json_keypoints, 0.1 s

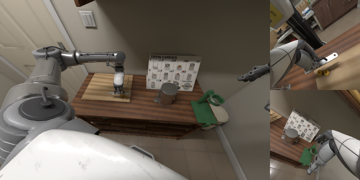R 464 -251 422, 0 0 -100, 97 25 0, 104, tips 9 -10 133, 25 112 135, 7 113 135, -11 113 131. L 459 327 124, 0 1 -100, 91 41 1, 5, tips 17 -39 134, 26 -59 136, 6 -61 135, -11 -44 67. Base. Head 25 51. Camera 124 33 660, 57 27 -78, 43 -90 0
{"right": {"points": [464.2, -250.6, 542.4, 403.9, -266.5, 422.7, 523.5, -235.0, 422.1], "thumb": [8.8, -9.9, 133.1], "index": [24.9, 112.3, 134.9], "middle": [6.5, 112.7, 135.3], "ring": [-11.4, 113.1, 131.3]}, "left": {"points": [458.2, 326.1, 244.5, 469.9, 332.2, 124.6, 447.1, 321.9, 124.4], "thumb": [16.6, -38.7, 134.5], "index": [25.8, -59.3, 136.0], "middle": [6.4, -60.6, 135.2], "ring": [-10.5, -44.3, 66.8]}, "base": [0.0, 0.0, 0.000], "head": [0.440, 0.890]}

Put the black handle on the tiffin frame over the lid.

{"right": {"points": [463.9, -250.8, 542.6, 403.7, -266.6, 422.8, 523.3, -235.2, 422.4], "index": [24.9, 112.2, 134.9], "ring": [-11.4, 113.0, 131.4]}, "left": {"points": [479.7, 279.4, 269.5, 489.3, 283.9, 149.5, 471.3, 275.2, 149.4], "thumb": [17.4, -43.3, 133.1], "index": [25.1, -56.5, 135.1], "middle": [6.7, -59.4, 134.7], "ring": [-10.5, -43.8, 67.4]}, "base": [0.2, -0.1, 0.000]}
